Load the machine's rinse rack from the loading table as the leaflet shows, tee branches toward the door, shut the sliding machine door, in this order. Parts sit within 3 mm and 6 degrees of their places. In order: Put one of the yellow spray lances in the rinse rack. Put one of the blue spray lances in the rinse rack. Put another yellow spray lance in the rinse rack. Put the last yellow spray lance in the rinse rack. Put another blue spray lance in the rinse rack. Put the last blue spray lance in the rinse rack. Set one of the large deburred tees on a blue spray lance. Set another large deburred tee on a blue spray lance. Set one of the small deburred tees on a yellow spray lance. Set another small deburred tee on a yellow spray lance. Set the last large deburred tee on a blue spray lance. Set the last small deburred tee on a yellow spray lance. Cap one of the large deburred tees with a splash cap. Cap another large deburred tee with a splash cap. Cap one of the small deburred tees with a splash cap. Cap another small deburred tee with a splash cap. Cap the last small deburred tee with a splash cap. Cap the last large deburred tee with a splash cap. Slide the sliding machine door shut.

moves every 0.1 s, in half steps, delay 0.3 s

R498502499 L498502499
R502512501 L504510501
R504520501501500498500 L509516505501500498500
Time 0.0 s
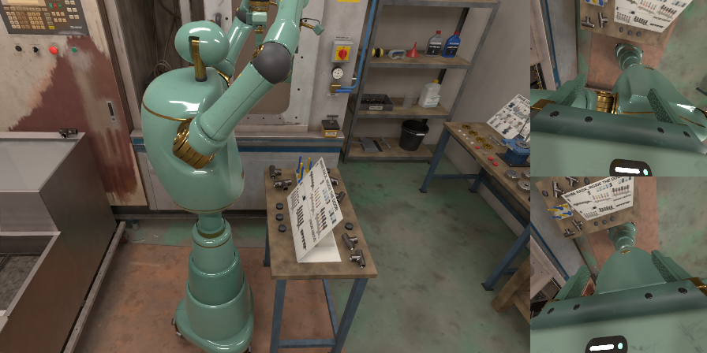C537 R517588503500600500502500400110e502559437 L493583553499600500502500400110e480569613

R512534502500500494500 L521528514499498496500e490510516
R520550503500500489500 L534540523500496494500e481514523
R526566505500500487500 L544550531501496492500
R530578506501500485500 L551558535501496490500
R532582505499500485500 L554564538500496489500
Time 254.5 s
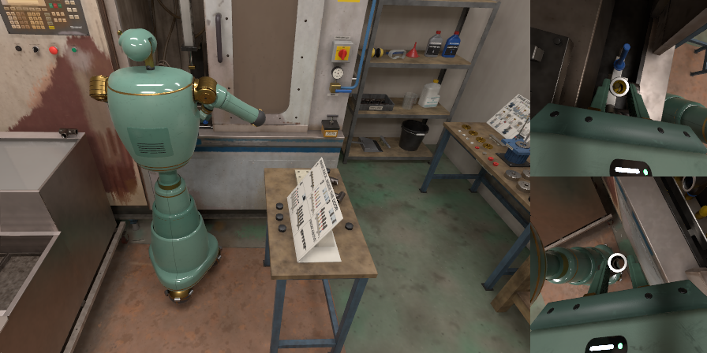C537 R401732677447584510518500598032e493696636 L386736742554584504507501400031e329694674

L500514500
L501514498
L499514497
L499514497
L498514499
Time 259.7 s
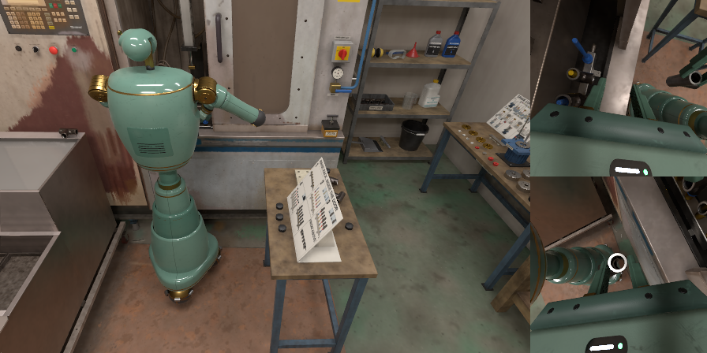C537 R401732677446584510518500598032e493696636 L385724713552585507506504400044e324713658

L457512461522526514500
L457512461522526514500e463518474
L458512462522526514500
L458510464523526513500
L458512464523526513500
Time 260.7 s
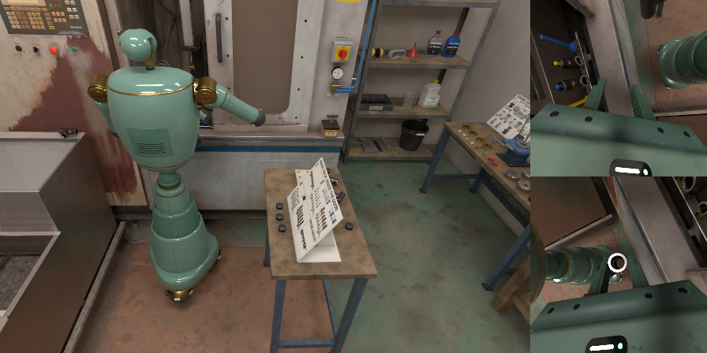C537 R401732677446584510518500598032e493696636 L364726694538589523461538416044e303723642

L474514501522524514500
L476514502522524514500
L478512501523524513500e468500476
L478512501523524513500
L476514502525524513500
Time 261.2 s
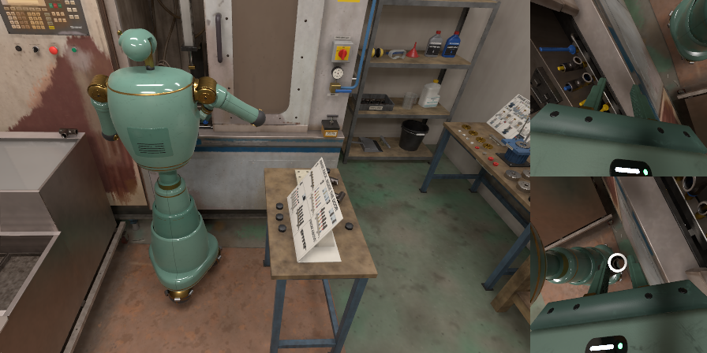C537 R401732677446584510518500598032e493696636 L356728691533588535436548440044e295724635

L476514502525524513500
L477514500523524513500
L478512503523524513500
R498504499 L478512503523526513500e453484477
R492500504 L477512500523526513500
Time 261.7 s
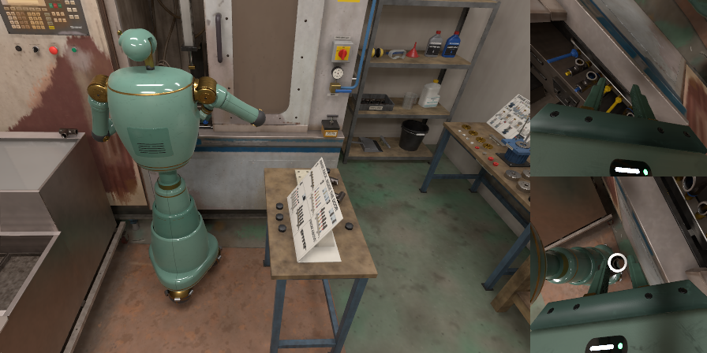C537 R401732677446584510518500598032e493696636 L350730692532583546419549467044e284722629

R484494509 L477514500523524513500
R471488517 L477514500524524511500
R457482525 L478512501526524511500
R442476530 L478512501525524513500
R433472533 L478514501523524513500
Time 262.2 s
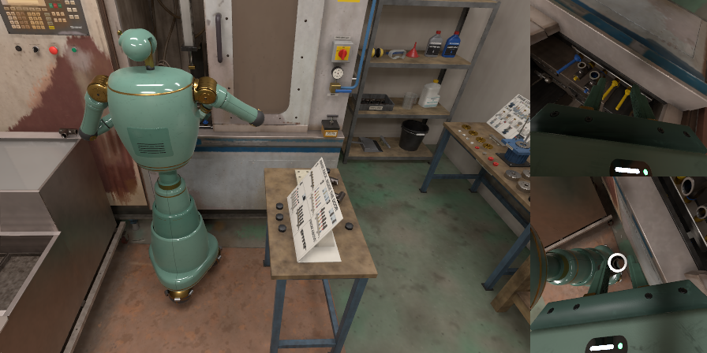C537 R399731678447584510518500598032e492697638 L344732692534576556410543497044e272717623

R432472537 L478514501523524513500
R435472538499498502500 L477512500523524513500
R436474541 L477512498523524513500
R436476541e432500554 L479512499523526513500
R438482544 L478510501523526513500
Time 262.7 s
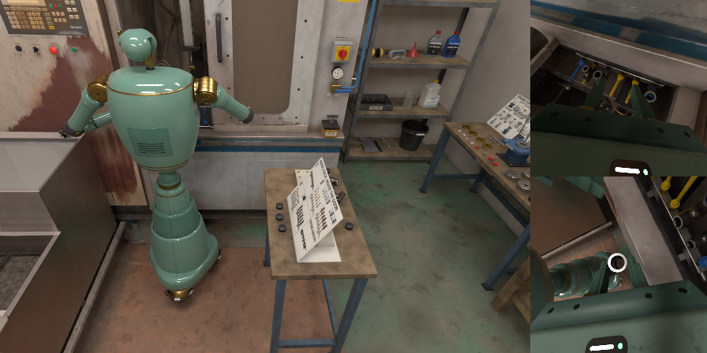C537 R382724687447584510517500598032e477702655 L338734693539567563408529526044e259709618

R438488548 L478510501524524511500
R439494552 L481512500522522510500
R440498555 L485510499518518509500
R440500555 L489508500513512507500
R440498555 L494508500509508505500
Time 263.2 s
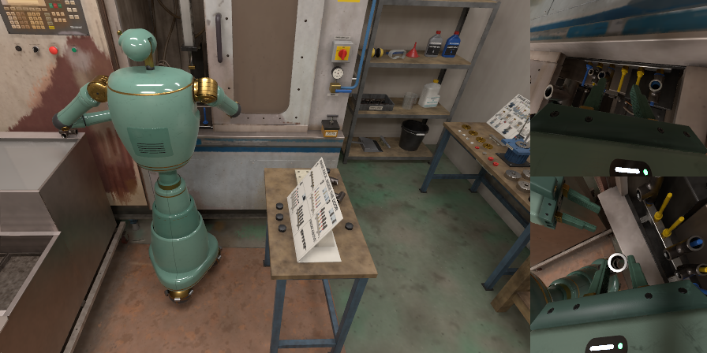C537 R365718700446584509516500599032e459701669 L332736693547558567415510551044e249698615

R439498557
R441500558e427486519
R449502558
R461504562
R471506568
